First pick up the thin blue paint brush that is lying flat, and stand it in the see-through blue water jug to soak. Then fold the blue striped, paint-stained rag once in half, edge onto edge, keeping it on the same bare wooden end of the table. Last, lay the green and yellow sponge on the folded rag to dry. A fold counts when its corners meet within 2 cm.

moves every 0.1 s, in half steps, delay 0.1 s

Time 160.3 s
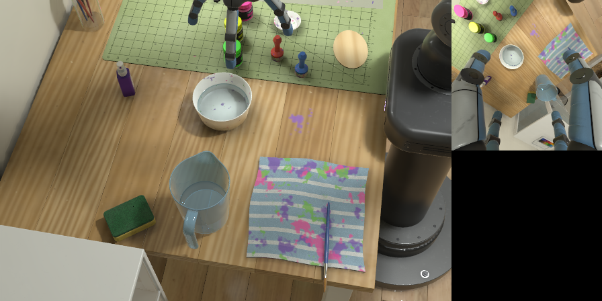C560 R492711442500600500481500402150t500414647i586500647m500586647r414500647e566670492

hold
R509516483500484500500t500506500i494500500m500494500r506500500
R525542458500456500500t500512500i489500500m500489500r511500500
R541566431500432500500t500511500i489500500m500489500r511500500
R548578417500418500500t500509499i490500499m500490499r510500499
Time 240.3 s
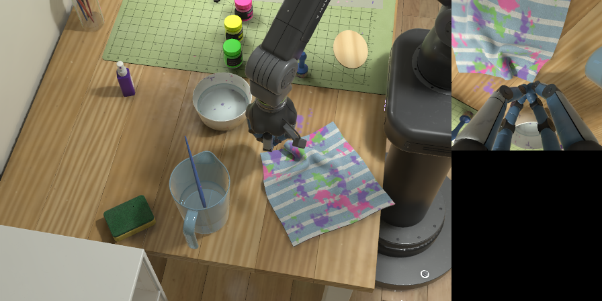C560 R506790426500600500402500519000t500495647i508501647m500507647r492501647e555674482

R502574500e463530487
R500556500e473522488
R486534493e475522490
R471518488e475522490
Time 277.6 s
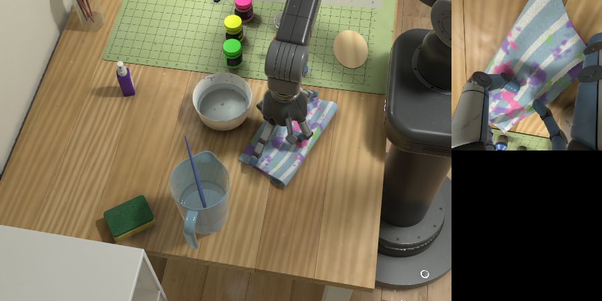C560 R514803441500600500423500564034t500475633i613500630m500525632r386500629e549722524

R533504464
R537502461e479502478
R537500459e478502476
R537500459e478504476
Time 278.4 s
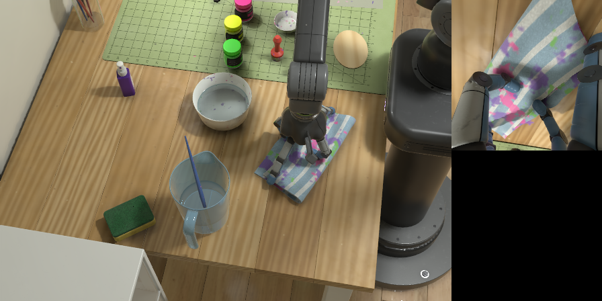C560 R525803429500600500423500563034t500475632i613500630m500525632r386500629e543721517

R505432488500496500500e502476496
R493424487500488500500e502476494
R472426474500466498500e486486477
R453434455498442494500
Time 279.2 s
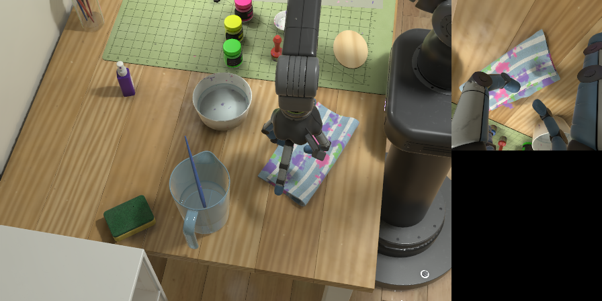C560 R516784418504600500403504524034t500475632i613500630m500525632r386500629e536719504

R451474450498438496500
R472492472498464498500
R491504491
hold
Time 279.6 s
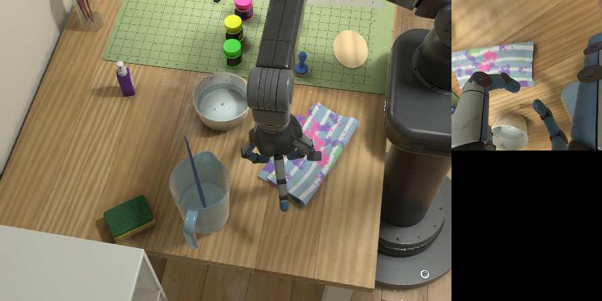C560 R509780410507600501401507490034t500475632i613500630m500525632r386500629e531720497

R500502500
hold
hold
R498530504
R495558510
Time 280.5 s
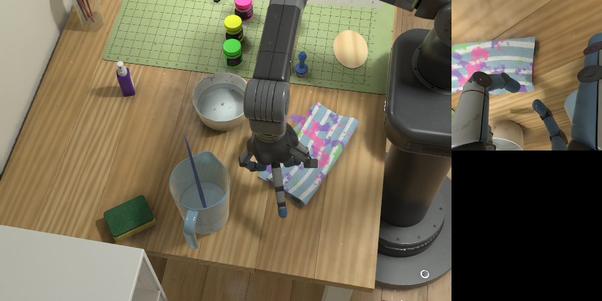C560 R508793412507600501401507490034t500475632i613500630m500525632r386500629e531726498

R498560506
R498544504
R500528502
R500514500
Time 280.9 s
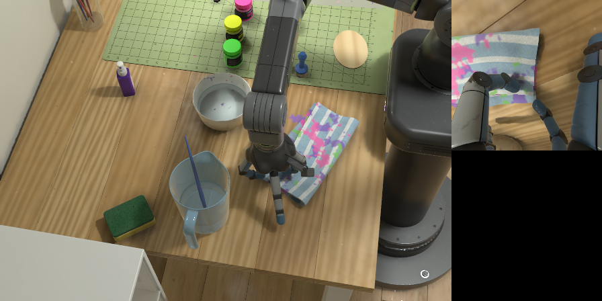C560 R507802413507600501401507490034t500475632i613500630m500525632r386500629e531730499

hold
Rt500502500m500498500
Rt500505500m500495500
hold
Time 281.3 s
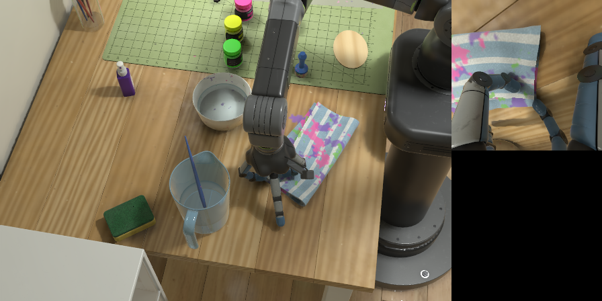C560 R507803413507600500401507490032t500476632i613500630m500524632r386500629e531730499

Rt500504500m500495500
Rt500504500m500495500
Rm500495500
Rt500504500m500495500
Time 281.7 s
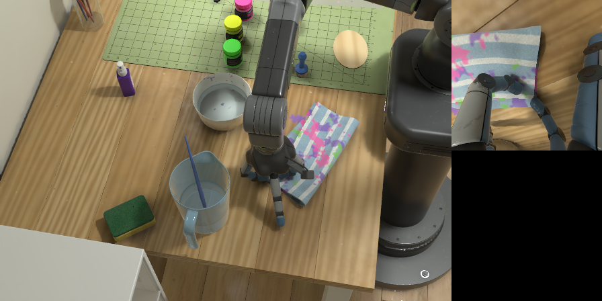C560 R507803413507600501401507490021t500482633i613500630m500518633r386500629e531730499

Rt500504500m500495500
Rt500504500m500495500
Rt500504500m500495500
Rt500505500m500495500
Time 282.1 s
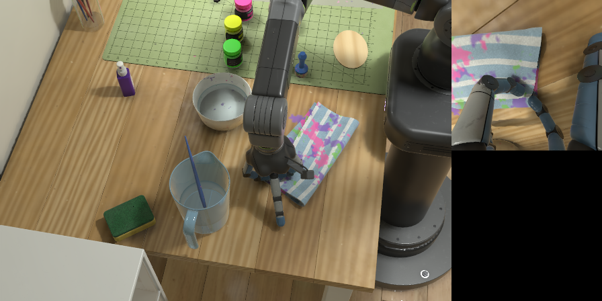C560 R507803413507600501401507490011t500486633i613500630m500513633r386500629e531730499

Rt500505500m500495500
Rt500505500m500495500
Rt500505500m500494500
Rt500506499m500494499
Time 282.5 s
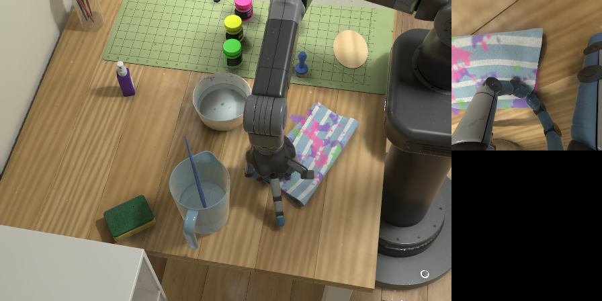C560 R507803413507600501401507490002t500491633i613500630m500509634r386500629e531730499

Rt500502499m500492500
Rt500504497m500494496
Rt500507496i499500501m500491493r504500503
Rt500509494i495500504m500489490r506500505
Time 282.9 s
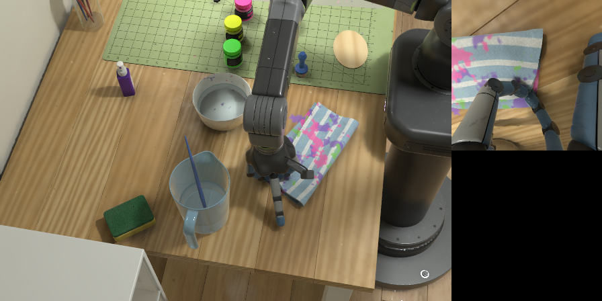C560 R507803413507600501401507490000t500492634i613500630m500507635r387500630e531730499

R500496500500500504500i492500506r506500505
R498486502499500510500i493500506m500488491r506500505
R492482505499500512500i493500505r506500505
R483482511499500512500i493500504r507500505
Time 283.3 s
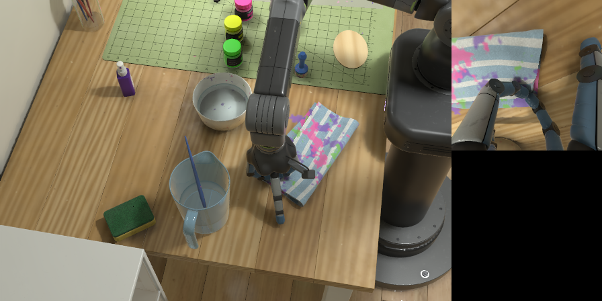C560 R507802413503600500401503490000t500493634i605500637m500507635r394500636e531729500

R475488512i493500504r507500504
R471492514i493500504
R473496512i493500504r505500503
R481498509i493500504r507500504
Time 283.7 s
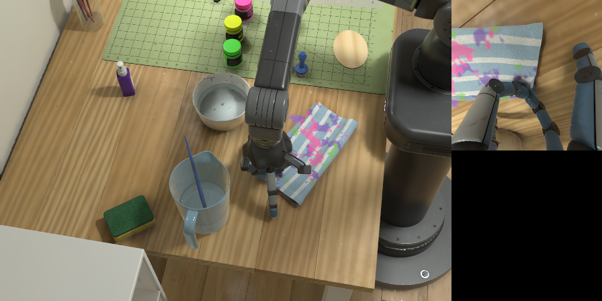C560 R503800415500600500401500490000t500493634i596500642m500507635r401500641e532728501

Rr507500504
Ri497500501
hold
Ri498500501r502500501
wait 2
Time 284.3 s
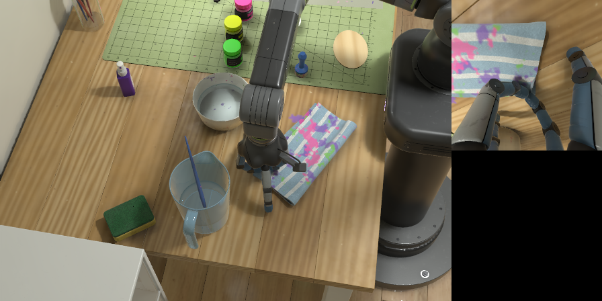C560 R501800416500600500401500490000t500493634i590500645m500507635r408500645e532727501

R496504500
R494508502
hold
hold
hold
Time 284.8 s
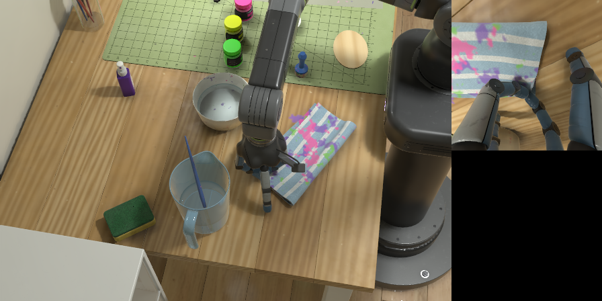C560 R501801416500600500401500490000t500493634i590500645m500507635r409500645e532728501

hold
Rt500505495i502500499m500491492r498500499
Rt500496497i512500493m500502495r489500494
Rt500486499i514500492m500514498r486500492
Rt500483501i518500488m500518499r482500488
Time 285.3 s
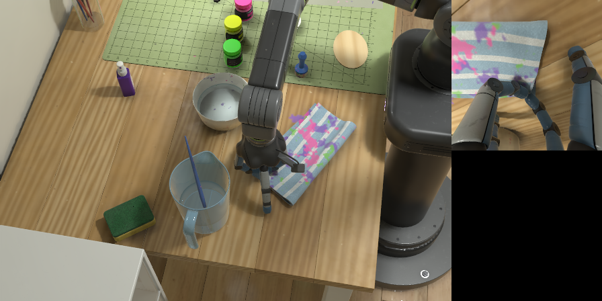C560 R501801416500600500401500490006t500488632i599500641m500510632r400500640e532728501

Rt500486501i513500491m500516501r486500489
Rt500494499i511500492r492500494
Rt500498499i507500495r496500496
Rm500501500r496500496
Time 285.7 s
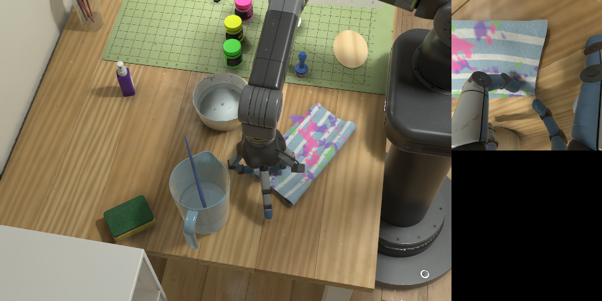C560 R501801416500600500401500490034t500475633i614500630m500525633r388500632e532728501

Rr497500497
hold
R500488500
R500466500e502492502
R500444500
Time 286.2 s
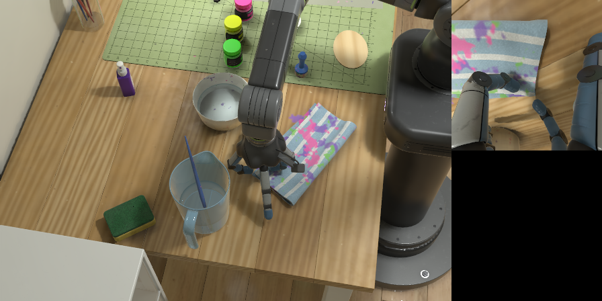C560 R501800416500600500401500490035t500474633i613500630m500525633r385500629e532727501

R502430502500502500500
R505424508500506500500
R515420515500514500500
R522414526500524500500e522462526
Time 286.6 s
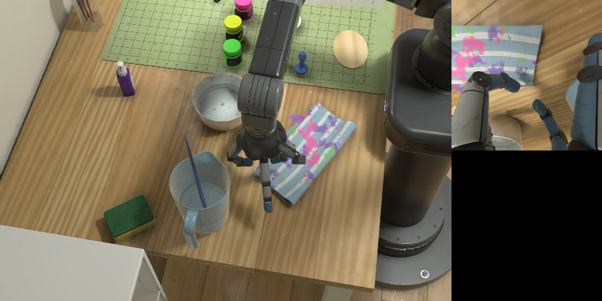C560 R501790416500600500400500492035t500474633i613500631m500525633r385500629e534722502

R532412532500532500500
R534414536500536500500
R536420537500536500500
R528440530500528498500
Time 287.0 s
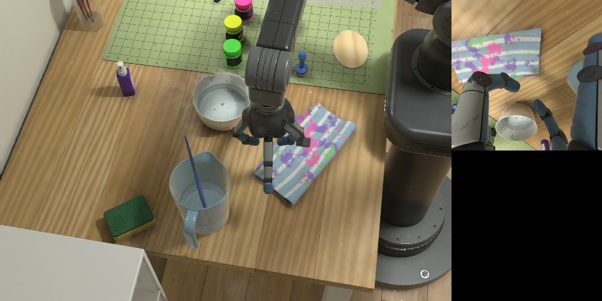C560 R506776421499600500400499509035t500474633i613500631m500525633r385500629e538715508

R517468519500518498500
R507490509
hold
hold
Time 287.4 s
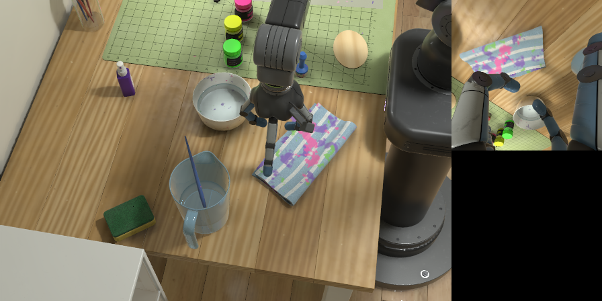C560 R509770424500600500402500519035t500474633i613500631m500525633r385500629e541713510

R500502500
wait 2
Rt500498502i500500499m500502502r501500501
Rt500486510i494500505m500515511r508500507
Rt500463516i484500511m500537516r518500513
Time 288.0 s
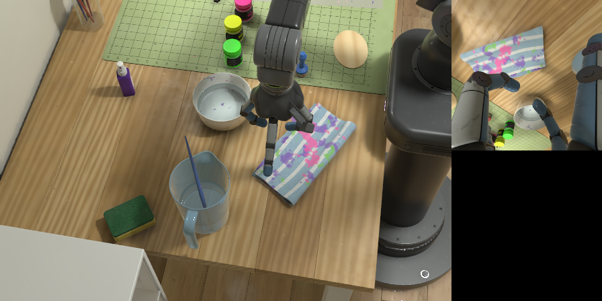C560 R509770424500600500402500519042t500471636i610500633m500529636r387500631e541713510

Rt500449511i481500511m500552511r525500515
Rt500460504i484500509m500545503r522500512
Rt500475498i488500505m500527498r513500506
Rt500489498
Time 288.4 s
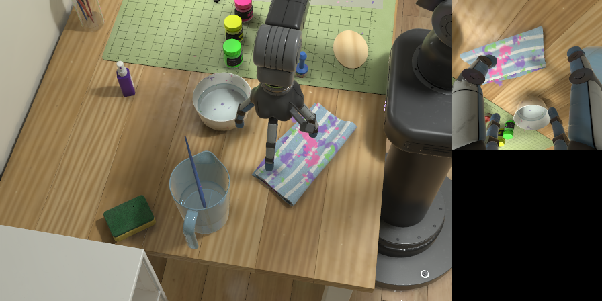C560 R509770424500600500402500519147t500419648i590500646m500582648r412500646e541713510

hold
hold
R476452500496514504500t500508500i494500500m500495500r506500500
R452404503492530505500t500513500i488500500m500489500r512500500e509468493
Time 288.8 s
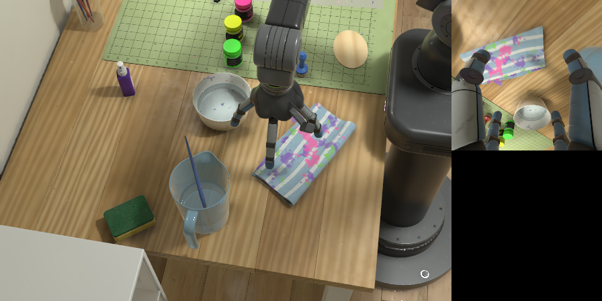C560 R508769424500600499402500520150t500416647i585500647m500584647r415500647e541713510

R428364501487544509500m500489500r512500500e509454485
R416358498485550509500t500508499i490500499m500490499r511500499e506452474
R401372485485552509500t500505500i490500499m500490499r511500500e495452456
R384394470485552509500t500505500i489500500m500490500r512500500e482460437
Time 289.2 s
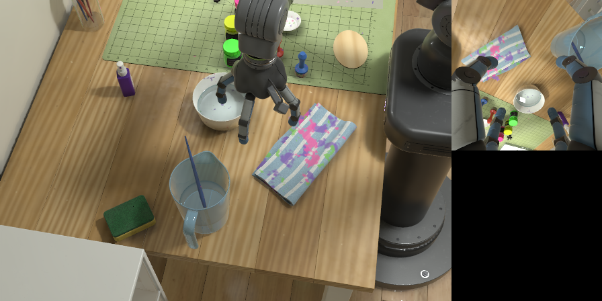C560 R495748424494600493410498544124t500430647i570500647m500569647r431500646e542705507

R367428453485550509500t500505500i488500500m500489500r513500500e468474414
R356458440487548511500t500506500i488500500m500488500r512500500e459488399
R351482429487546511500t500507500i488500500m500489500r511500500
R351496425487544511500t500508500i495500500m500495500r505500500
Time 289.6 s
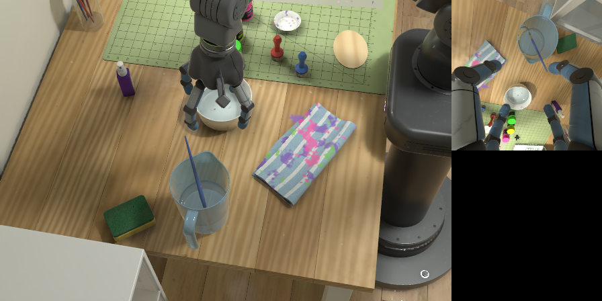C560 R473738415487598488426499567103t500437647i556500647m500556647r445500647e536702492

R361504428489540509500t500509500i495500500m500495500r504500500
R370506433489536509500t500509500
R386512440491532509500t500501500i493500499m500493499r507500499
R403522449493526508500t500501500i499500500m500499500r501500500
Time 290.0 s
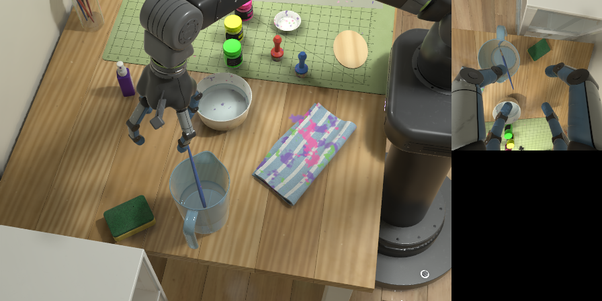C560 R452738404481597485442501581089t500446647i551500646m500551647r450500646e531705470

R419532456495522508500t500502500i498500500m500498500r502500500
R429540461496518506500t500501500i502500501m500501501r497500501
R440558464496516506500t500501500i499500500m500499500r500500501
R448582464498512504500t500502500i501500500m500501500r498500500
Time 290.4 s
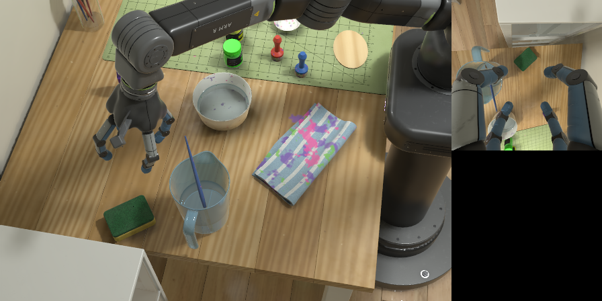C560 R439744397477596484451502587087t500447647i550500647m500550647r450500647e530710451

R462602471
R472614472
R479618478
R483618479
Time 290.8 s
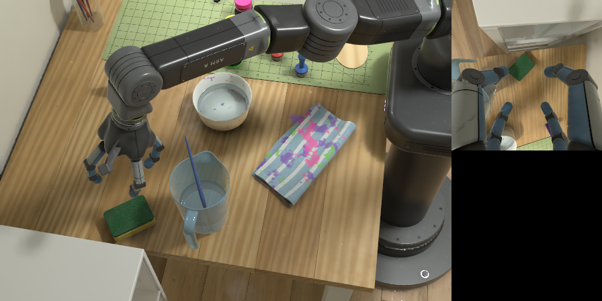C560 R434761393475596485454502589086t500449647i550500646m500551647r449500647e530719443

R489596483
R493564491
R496532496
hold
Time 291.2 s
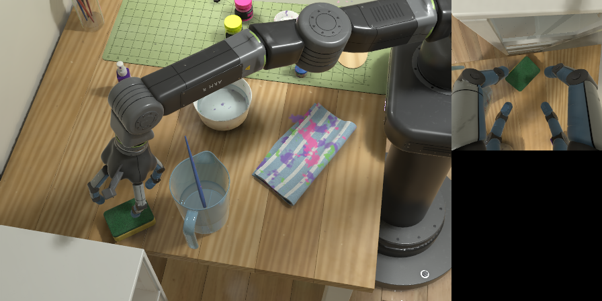C560 R433773391475596485454502589086t500449647i551500646m500551647r449500647e528725443

hold
hold
R502524498t500501500i499500500m500499500r501500500
R504548496502500498500t500502500i497500500m500497500r503500500
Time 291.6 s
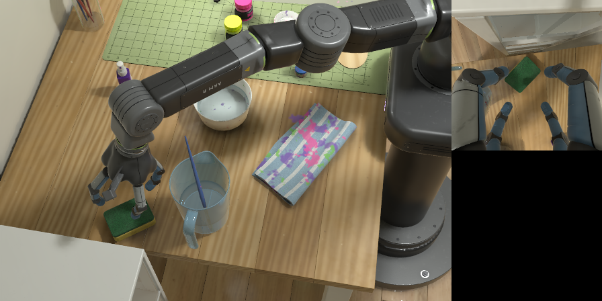C560 R433774391475596485454502589086t500449647i550500646m500551647r449500647e528725444

R506570496504502498500t500506499i492500499m500492499r508500499
R506576494506502496500t500501500i499500500m500499500r501500500
R506574494t500506499i493500499m500493499r507500499
R506566494t500499500i502500500m500502500r498500500
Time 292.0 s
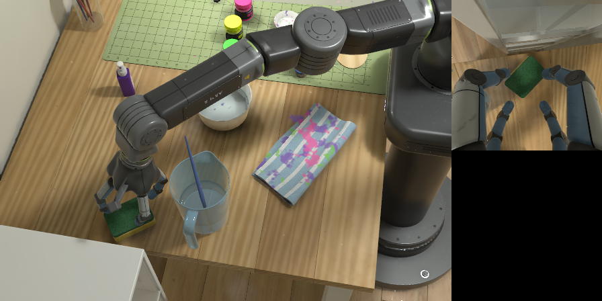C560 R434786390476596488455500589077t500453646i546500646m500546646r454500646e528730444

R504556498
R500548500i504500501r497500501
R500544500
R500538500
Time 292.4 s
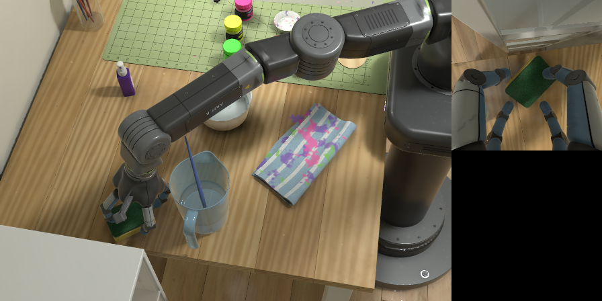C560 R434794390476596488455500589080t500452646i548500647m500547646r452500647e527734445

R500526500
hold
hold
Rt500502501i497500500m500498501r503500500
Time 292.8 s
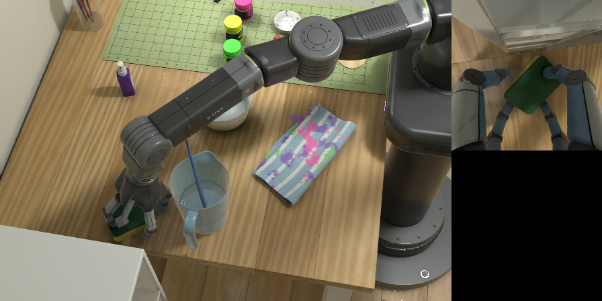C560 R434798390476596488455500589080t500452646i548500647m500547646r452500647e527735445

Rt500508501i491500500m500492501r509500500
Rt500512500i488501500m500488500r512500500
Rt500508500i492501500m500493500r507500500
Rt500505498i492501498m500493498r507500498
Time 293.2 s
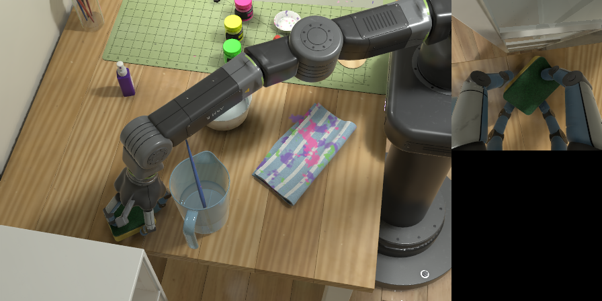C560 R434798390476596488455500589062t500462647i543500647m500540647r460500647e527735445

Rt500502500i496500500m500497500r503500500
Rt500502500i494500500m500496500r504501500
Rm500496500
Ri493500499
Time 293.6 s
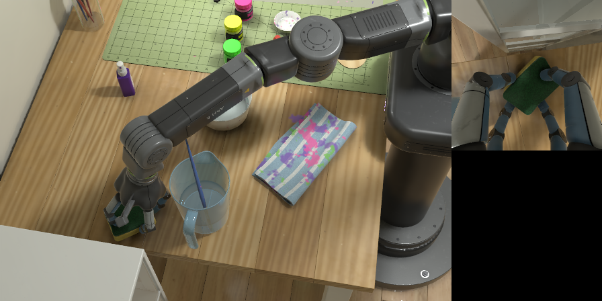C560 R434797390476596488455500589058t500464647i542500648m500538647r462500647e527735445

Rt500502500i494500499m500495499r505500499
Rt500507498i488501497m500489497r511500497
Rt500511497i482501495m500483495r517500495
Rt500511496i481501494m500483494r517501494
Rt500507498i486500496m500488496r512501496
Rt500503499i492500498m500493498r507501498
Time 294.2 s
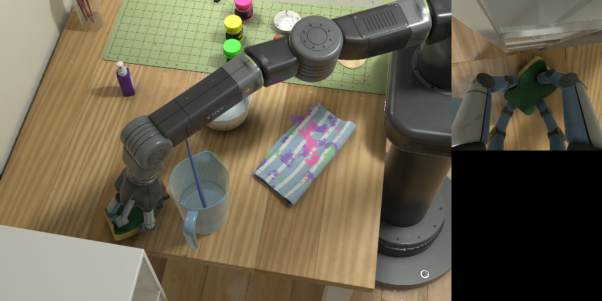C560 R434797390476596488455500589043t500471645i533500645m500530645r470499645e527735445

Rt500501501i496500500m500497500r503501500
Rt500500501i498500500m500498500r502501500
R500494500i499500500m500499500r501501500
R500480500t500501500
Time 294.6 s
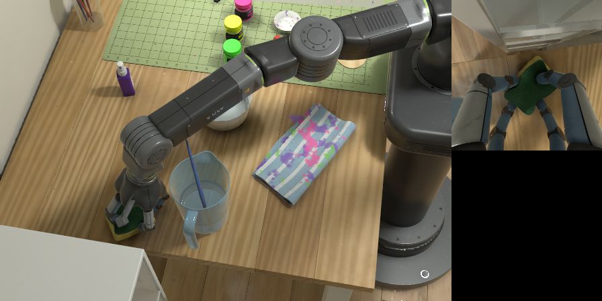C560 R434797390476596488455500589047t500469646i535500646m500532646r468500646e527735445

R500462502t500501500m500498500r502500500
R499446508t500501500i497501500
R501436516r502500500
R500430522m499497499
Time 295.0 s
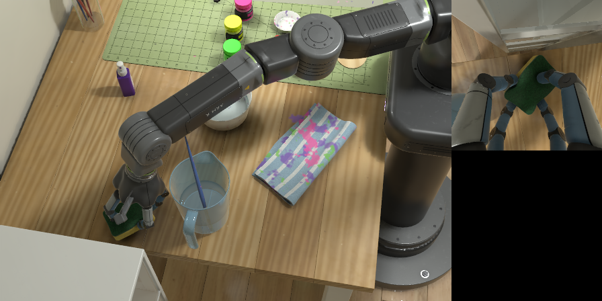C560 R434792390476596488455500589051t500468647i535500647m501535647r466499647e527732446

R500442522
R499462516
Rt500501499
hold
